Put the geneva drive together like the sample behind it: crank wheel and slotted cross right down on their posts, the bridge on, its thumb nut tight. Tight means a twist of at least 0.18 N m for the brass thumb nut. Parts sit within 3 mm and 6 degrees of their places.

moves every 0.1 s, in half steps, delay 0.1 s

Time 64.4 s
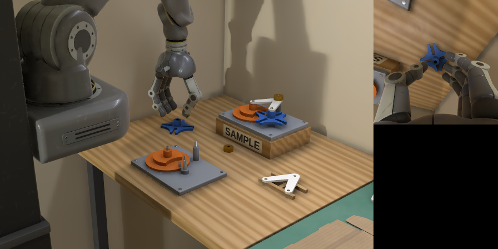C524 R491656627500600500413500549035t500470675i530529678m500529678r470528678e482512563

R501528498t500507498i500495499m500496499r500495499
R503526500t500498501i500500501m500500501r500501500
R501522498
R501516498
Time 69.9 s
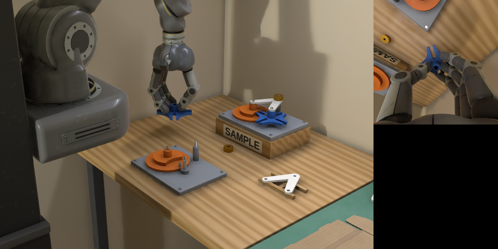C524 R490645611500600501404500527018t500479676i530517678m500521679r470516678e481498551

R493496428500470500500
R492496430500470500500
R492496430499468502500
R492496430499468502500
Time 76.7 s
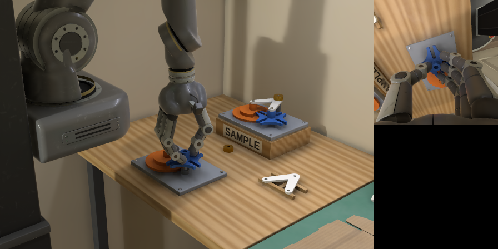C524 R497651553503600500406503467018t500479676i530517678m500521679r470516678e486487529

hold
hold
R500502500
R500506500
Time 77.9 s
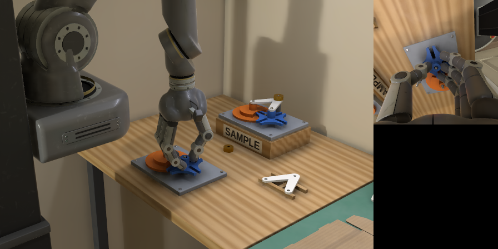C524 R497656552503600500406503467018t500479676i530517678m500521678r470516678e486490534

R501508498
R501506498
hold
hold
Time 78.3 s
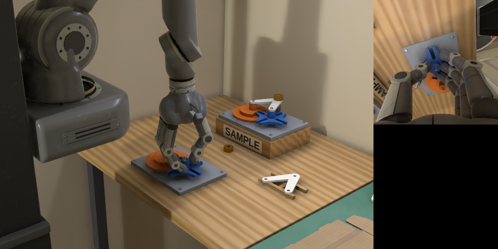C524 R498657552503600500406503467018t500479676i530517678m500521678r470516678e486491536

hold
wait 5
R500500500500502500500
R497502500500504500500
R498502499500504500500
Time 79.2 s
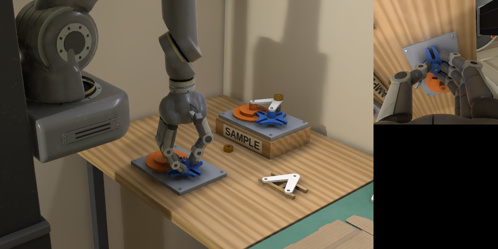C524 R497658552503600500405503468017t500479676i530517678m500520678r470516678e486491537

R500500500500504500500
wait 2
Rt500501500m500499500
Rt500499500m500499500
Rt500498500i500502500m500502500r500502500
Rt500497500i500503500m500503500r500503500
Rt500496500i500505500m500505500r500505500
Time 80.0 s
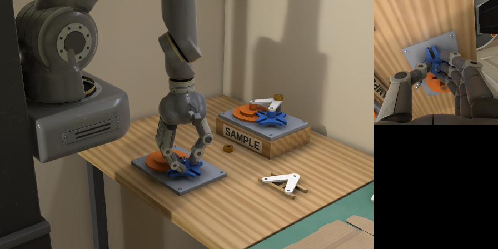C524 R497657552503600499405503470020t500478677i530518678m500521678r470517678e486491537

Rt500492500i500508500m500509500r500509500
Rt500492499i500509500m500511500r500510500
Ri500506500m500510500
Rm500508500
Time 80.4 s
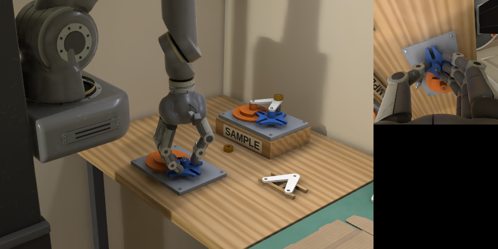C524 R497657552503600499405503470036t500471676i530527678m500530678r470526678e486491537

Rt500499500
Rm500502500
hold
Rm500497500
Rm500496500
Rm500496500
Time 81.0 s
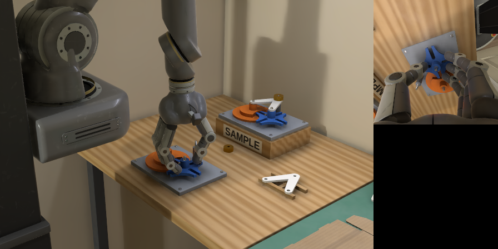C524 R497657552503600499405503470043t500469676i530528678m500535678r470528678e486491537

R500496500
R500488500m500497500
R500478500m500497500
R500470500
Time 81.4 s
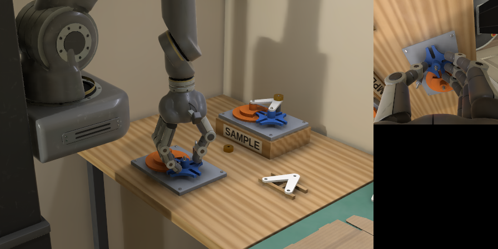C524 R497656552503600499405503470038t500469676i530528678m500530678r470528678e486489533

R500464500
R500464500
R500468500
R500476500
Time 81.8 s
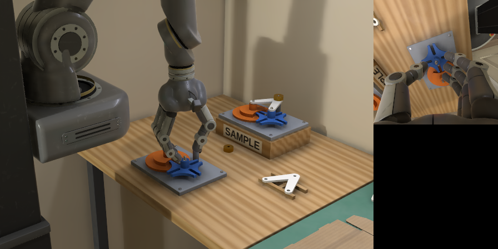C524 R497648552504600499405503470036t500469676i530528678m500529678r470528678e484484524

R500486500
hold
hold
hold
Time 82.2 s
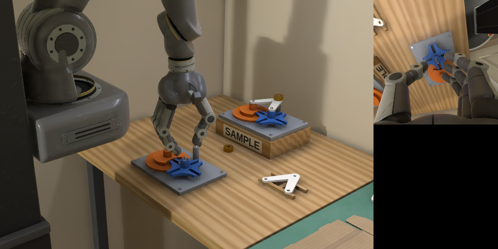C524 R497645552503600499405503470036t500469676i530528678m500529678r470528678e483483521

hold
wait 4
R512500497500498500500t500493500i500508500m500507500r500508500
R527498496500494500500t500484500i500516500m500516500r500516500
R539498493502492501500t500477500i500521500m500522500r500522500
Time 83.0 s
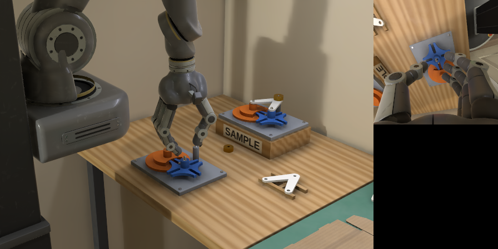C524 R499645552503600499405503469042t500466676i530532678m500532678r470532678e485484520

R547498492500488503500t500475500i500524500m500524500r500524500
R553496491500486503500m500517500
R554496490500488503500
R553498488500488503500
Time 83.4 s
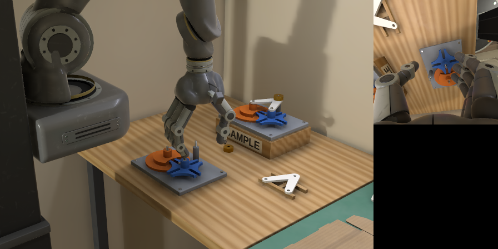C524 R509645551502600500408501461089t500443676i530555679m500556678r470556678e491485514

R553498491500488500500
R553496491500488500500r500501500
R553496491500488500500t500499500
R553502491500490500500
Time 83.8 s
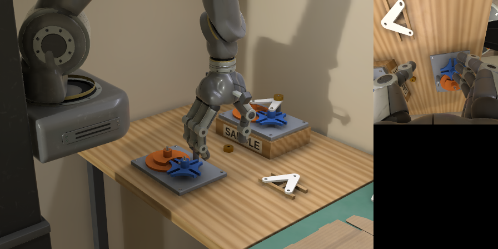C524 R520644549500600500412500452096t500439676i530559678m500559678r470559678e497488507

R552508493500492500500
R552508493500492500500
R550508491500492500500
R552508490500492500500
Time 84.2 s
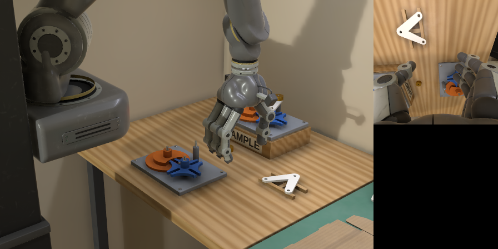C524 R534645547499600500416500445097t500439676i530559678m500559678r470559678e505494502

R552508490501492498500
R550508491501492498500e527524476
R552506493498492499500e531530468
R552506493498492499500e532532466
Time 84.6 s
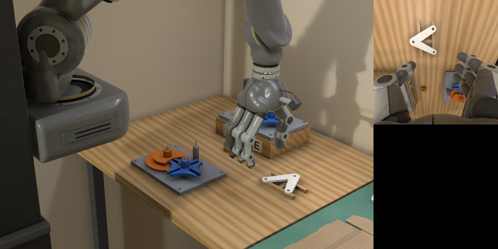C524 R545647544499600500420500440097t500439676i530559678m500559678r470559678e512500496

R549508493500492500500e529534467
R545518492501494498500e530536472
R535526492501496498500e527534483
R523526493
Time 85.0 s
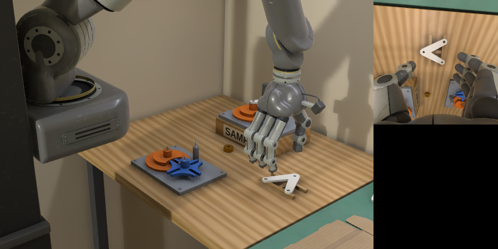C524 R556650543500600500424500436097t500439676i530559678m500559678r470559678e518508490

R513524493
R505514497
hold
hold
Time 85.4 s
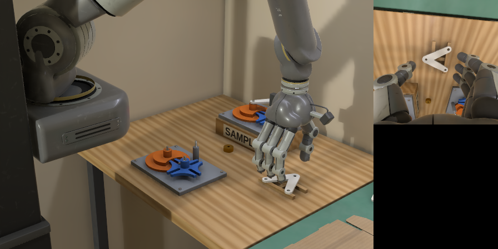C524 R558654542500600500424500435097t500439676i530559678m500559678r470559678e520510490

hold
hold
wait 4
R500504500
R500510500
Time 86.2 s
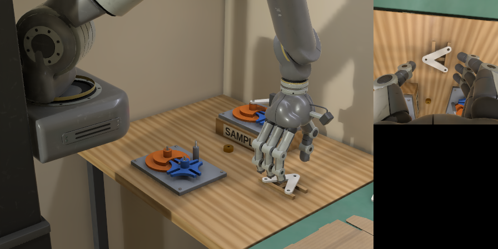C524 R558654542500600500424500435097t500439676i530559678m500559678r470559678e520510490

R500516500
R499520502
R500522503
R502524501
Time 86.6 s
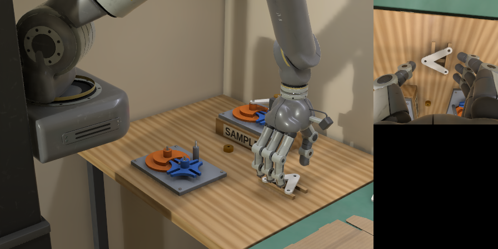C524 R558658542500600500424500435097t500439676i530559678m500559678r470559678e522512491

R501524498
R501522498
R500518500
R500514500
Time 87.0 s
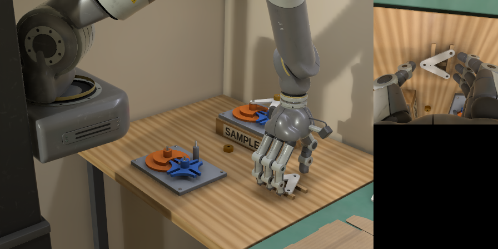C524 R558663542500600500424500435097t500439676i530559678m500559678r470559678e524516492

R500506500
hold
Ri500501500
hold
hold
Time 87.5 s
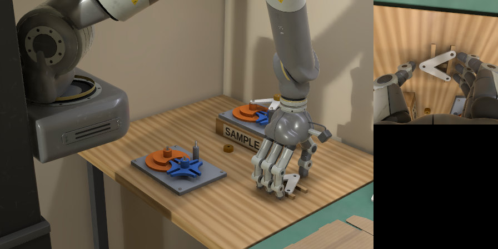C524 R558665542500600500424500435097t500439676i530559678m500559678r470559678e525517493

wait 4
R498502499t500503500i500498500m500497500r500497500
Rt500505500i500491500m500495500r500495500
Ri500496500
Ri500496500m500495500r500495500
Ri500495500m500495500r500495500
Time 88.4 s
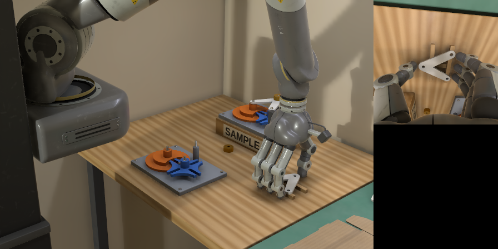C524 R558665541500600500424500435088t500443676i530555678m500554678r470554678e525517493

Rt500502500
Rt500503500
Rt500504500
Rt500502500m500498500r500498500
Rt500509500i500495500m500494500r500494500
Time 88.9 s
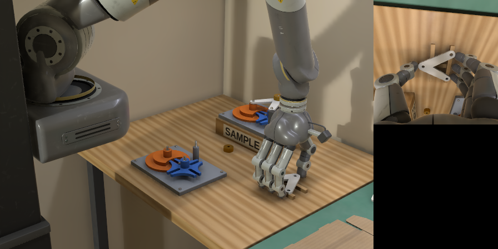C524 R558665541500600500424500435082t500445676i530552678m500551678r470551678e525517493

Rt500515498i500491499m500491499r500491499
R500498500
R500494500t500511498
R499488502t500507500i500493500m500497500r500493500
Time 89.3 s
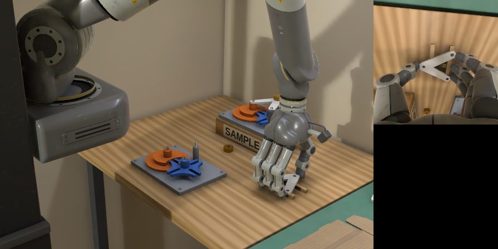C524 R558664541500600500424500435073t500449676i530552678m500546678r470550678e524516493

R499484502t500504500i500494500m500499500r500494500
R500484500t500502500r500495500
R500486500t500502500i500496500m500502501r500496500
R498490499t500502500r500497500
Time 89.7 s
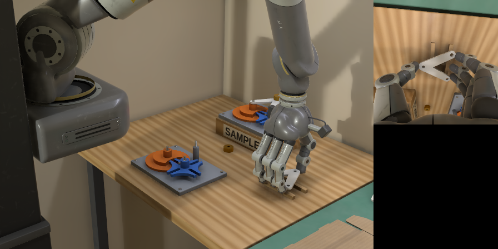C524 R558661542500600500424500435074t500447676i530551678m500545678r470550678e523514492

R498492499t500502500m500502500
Rt500501500i500497500r500498500
hold
hold
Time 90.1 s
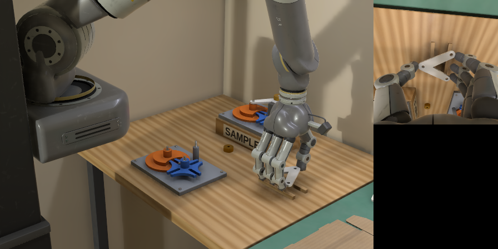C524 R558660541500600500424500435077t500446676i530551678m500546678r470549678e522513492

Rt500503500
Rt500504500i500497500r500497500
Rm500499500
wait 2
R496488502
R492476504t500503500r500498500
R488464503m500501500
R483458505
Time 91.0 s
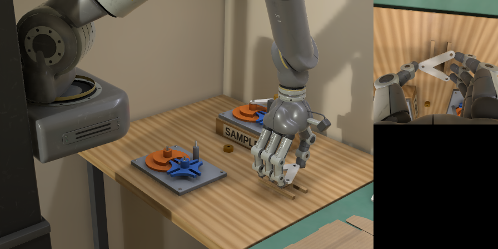C524 R556657542500600500424500435077t500446676i530551678m500546678r470549678e520510491

R469466504
R454482499
R447492499
R446492498499502502500
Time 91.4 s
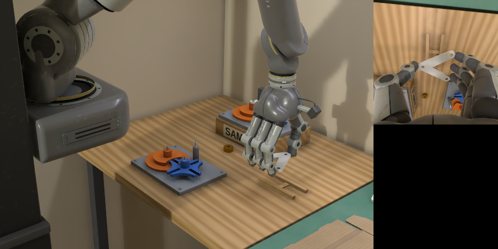C524 R549650542500600500424500435077t500446676i530551678m500547678r470549678e515503491

R446492498
R446492498
R446492498
R447492499
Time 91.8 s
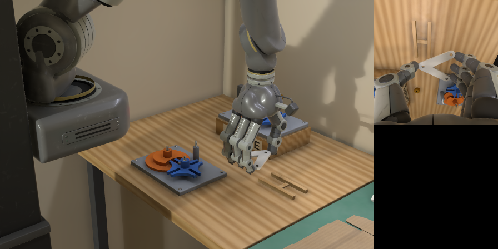C524 R537649542500600500423500436077t500446676i530551678m500547678r470549678e509497493

R447492499
R446492500
R446494500500500503500
R448496505
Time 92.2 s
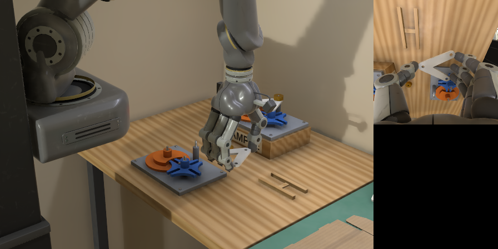C524 R524647541500600500423500436077t500446676i530551678m500547678r470549678e504492496

R455498518
R458504533
R460506540
R460506540
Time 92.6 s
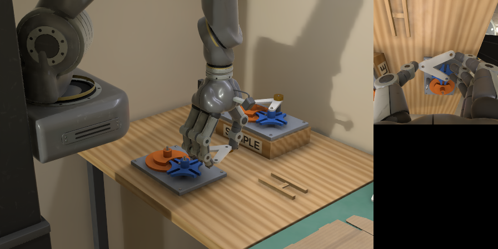C524 R514647547499600500423499436077t500446676i530551678m500547678r470549678e502491503

R462506539
R463508537
R471506530
R478504521
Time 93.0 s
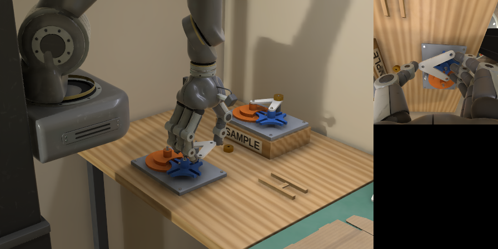C524 R506649555499600499423499436077t500446676i530551678m500547678r470549678e501492511

R488502511
hold
R500500500
hold
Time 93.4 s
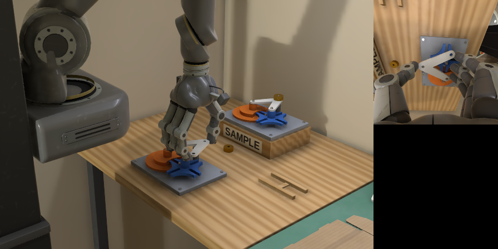C524 R504649557499600500423499436077t500446676i530551678m500547678r470549678e501492513

hold
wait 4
R496500505
R494500511
R490500515
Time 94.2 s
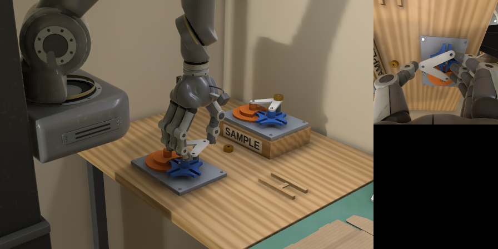C524 R503649558499600500423499436077t500446676i530551678m500547678r470549678e501492513

R486498517
R484498520
R484500523501500498500
R488502518
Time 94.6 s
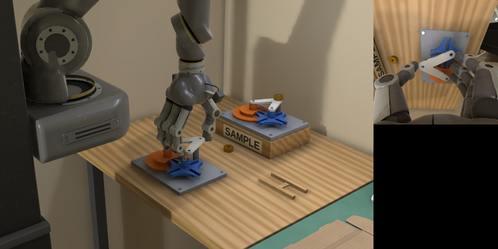C524 R500649562499600500423499436077t500446676i530551678m500547678r470549678e500492517

R494504511
hold
R499500502
hold
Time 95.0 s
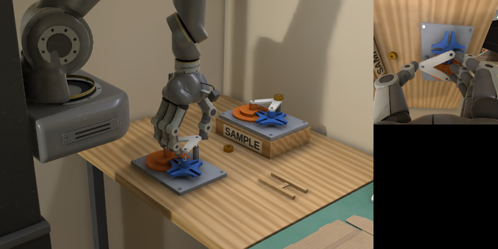C524 R499650564499600500423500436077t500446676i530551678m500547678r470549678e500493519

hold
hold
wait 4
R498502499
R498504499
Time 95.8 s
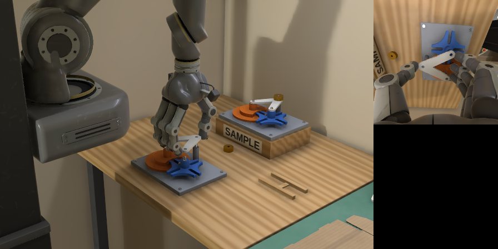C524 R499650564499600500423500436077t500446676i530551678m500547678r470549678e500493519

hold
R501502498
R500504497
hold
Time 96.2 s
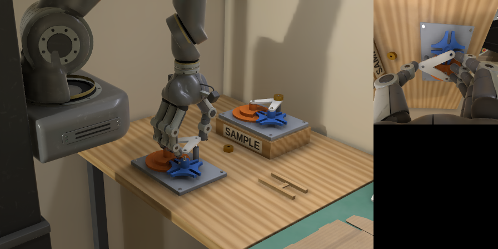C524 R499650564499600500423500436077t500446676i530551678m500547678r470549678e500493519

R500502500
R502502501
hold
hold
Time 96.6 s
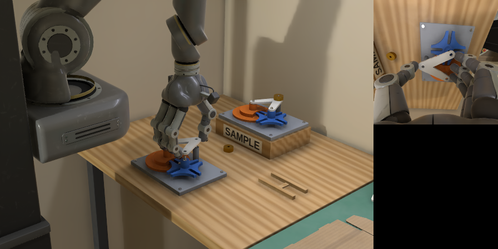C524 R499651564499600500423500436077t500446676i530551678m500547678r470549678e500493520

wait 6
R500502500
R500504500
R500506500
hold
R500504500
